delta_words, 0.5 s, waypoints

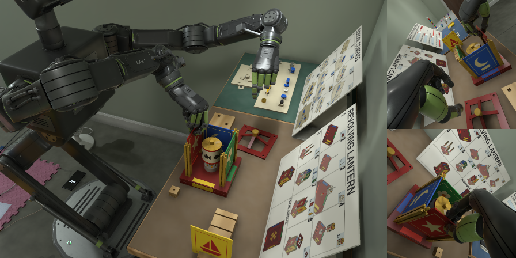R -11 595 689, -3 97 -25, 91 -7 -41, 0, tips 15 40 124, 24 53 126, 7 53 125, -10 43 56, -22 42 51. L 184 559 826, -7 98 -20, 31 21 93, 22, tips 15 -21 124, 15 -73 125, 7 -43 74, -10 -40 66, -22 -39 59. Base. Camera 1540, -2 65 76, 100 2 0

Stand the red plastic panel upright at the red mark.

R down 18 tipaway 0t500509497i499496499m499496498r500500500l501499501 L right 0 tipaway 0 open 1t500500500i500500500m500500500r500500500l500501501 B500500500
